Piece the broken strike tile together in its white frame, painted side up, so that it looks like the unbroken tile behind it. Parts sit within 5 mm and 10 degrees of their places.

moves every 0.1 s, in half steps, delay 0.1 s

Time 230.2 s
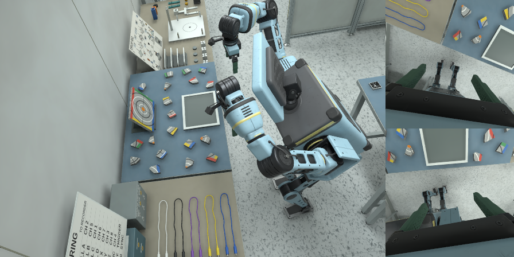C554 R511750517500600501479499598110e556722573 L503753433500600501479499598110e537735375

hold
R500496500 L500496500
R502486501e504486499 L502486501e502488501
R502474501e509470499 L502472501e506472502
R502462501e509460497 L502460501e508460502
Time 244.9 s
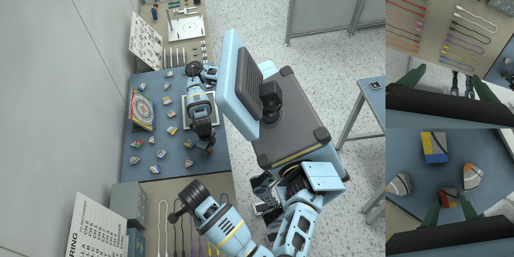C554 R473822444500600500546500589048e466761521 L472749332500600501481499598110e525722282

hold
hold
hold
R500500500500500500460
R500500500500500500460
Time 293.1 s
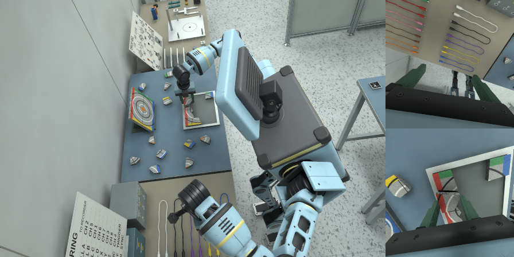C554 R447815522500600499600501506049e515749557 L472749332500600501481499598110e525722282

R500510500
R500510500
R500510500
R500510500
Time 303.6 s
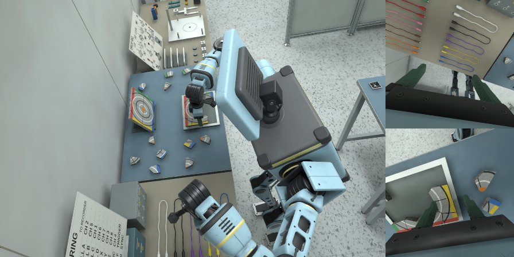C554 R461812482500600499495499400062e497759550 L472749332500600501481499598110e525722282

R420496419500528500500e401538428
R422498420500532500500e409528422
R422500420499534502500e419524417
R422500420499534502500
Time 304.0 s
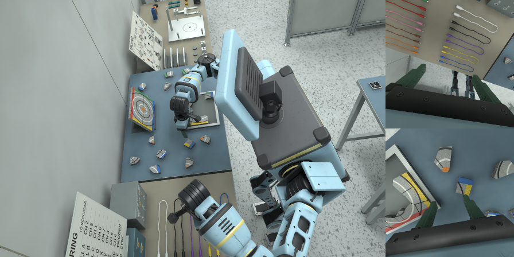C554 R445811467500600500475500403062e481765537 L472749332500600501481499598110e525722282

R422500420499536502500
R420502419502536501500
R420502419502532501500
R420500419499530502500
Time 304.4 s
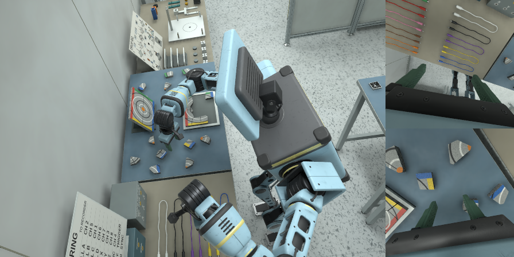C554 R425811446501600500448501415062e463769511 L472749332500600501481499598110e525722282

R422502420499530502500
R429506426499524502500
R439508439499518502500
R451508454499512504500
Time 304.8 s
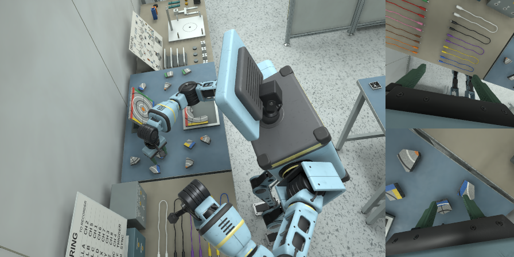C554 R410812430501600500432500426062e456768490 L472749331500600501481499598110e525722282

R466508469499508504500
R479506481499504502500
hold
hold
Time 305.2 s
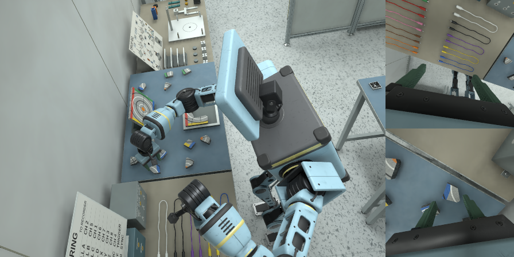C554 R405813425500600500430500429062e455767483 L472749331500600501481499598110e525722282

hold
hold
R500514500
R500526500
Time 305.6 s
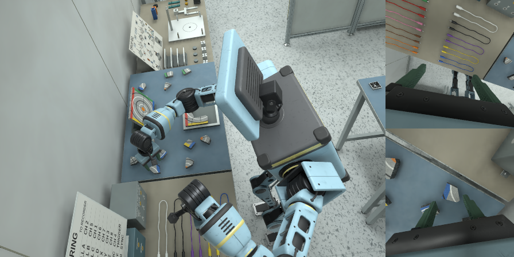C554 R405814425499600500430499429062e455768483 L472749332500600501481499598110e525722282

R500534500
R498532499
R500526500e502504501
R500516500
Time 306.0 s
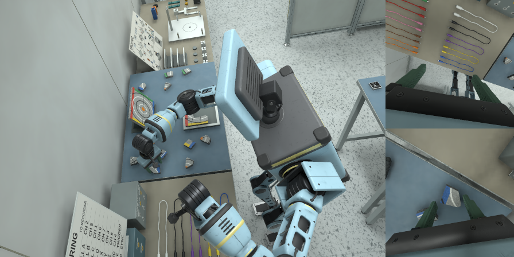C554 R404820425500600500430499429062e456770483 L472749332500600501481499598110e525722282

R499508502
hold
R500500500
hold
R500498500500500500460
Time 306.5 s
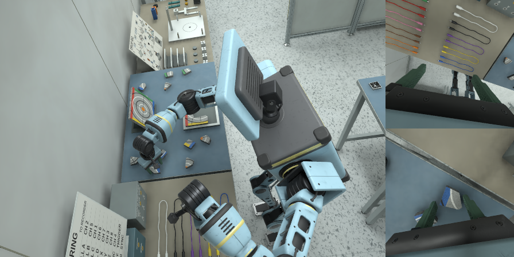C554 R404822425499600500430499429062e456770483 L472749332500600501481499598110e525722282

R500500500500500500460
R500500500500500500460
R500500500500500500490
R500498500500500500490
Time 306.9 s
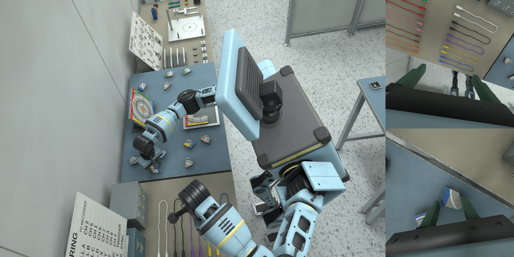C554 R404822425499600500430499429049e456770483 L472749332500600501481499598110e525722282

R500484500500500500490
R501468502
R513456519500502500500
R528454538
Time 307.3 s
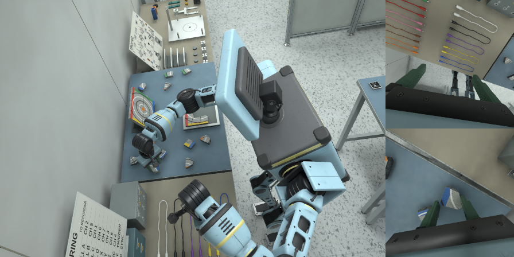C554 R406816427499600500429499429049e455768486 L472749331500600501481499598110e525722282

R545464566500502500500
R562480586
R569492596501504498500
R572496599501506498500
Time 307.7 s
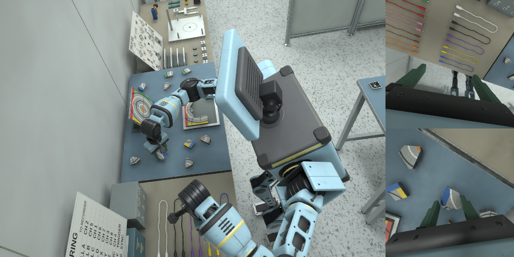C554 R418810444498600500428499431049e461769507 L472749332500600501481499598110e525722282

R571500597e555496609
R571502597499504498500
R570500599499506498500
R572500599501506498500
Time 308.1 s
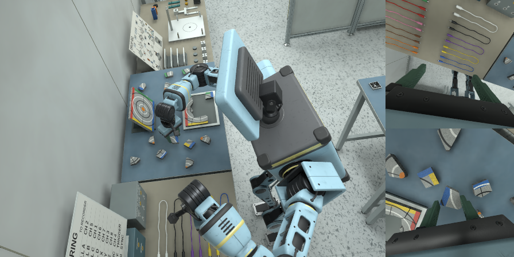C554 R434810466499600499425499433049e475768530 L472749332500600501481499598110e525722282

R571500597501504498500
R571500597501504498500
R570500599501504498500
R570500599500504500500
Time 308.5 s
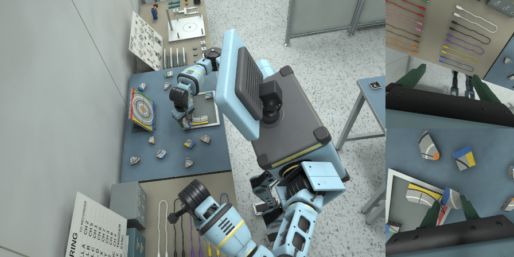C554 R449810487499600500423499436049e496760549 L472749332500600501481499598110e525722282

R571500597500506500500
R571500597
R571502597501504498500
R567504594e617428515
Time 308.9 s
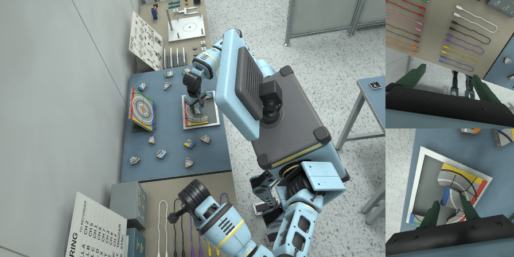C554 R465811509499600500421499438049e522743559 L472749332500600501481499598110e525722282

R558508583500502500500e603442504
R548510567500502500500
R535510548
R524508532500502500500
